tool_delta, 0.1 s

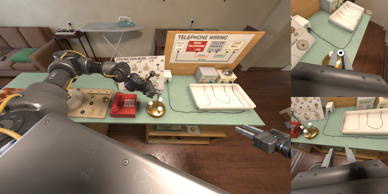R 475 473 167, -24 64 73, 95 0 31, 35. L 89 481 405, 72 65 24, 32 0 -95, 15. Base. Head 22 53. Camera 702, 0 80 61, 100 0 0

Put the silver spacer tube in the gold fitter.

R500500500 L491501508500500500496
